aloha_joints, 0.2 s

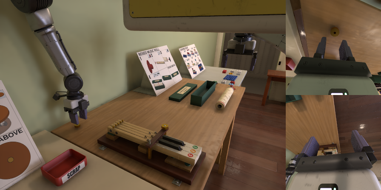R joints 48 3 -53 84 41 -110 57, 517 24 271, 0 0 -100, 0 -100 0, 94. L joints -43 85 -32 97 54 -19 128, 109 578 50, 0 0 -100, 100 9 0, 40. Torso joints 516. Camera -351 -65 455, 78 51 -37, 54 -84 -1
[-0.747, 1.475, -0.564, 1.698, 0.939, -0.324, 2.231, 0.42, 0.833, 0.055, -0.933, 1.466, 0.713, -1.916, 1.000, 1.00, 0.516]

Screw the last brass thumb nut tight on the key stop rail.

[-0.702, 1.438, -0.591, 1.624, 1.044, -0.314, 2.098, 0.42, 0.833, 0.054, -0.933, 1.465, 0.713, -1.916, 1.000, 1.00, 0.516]
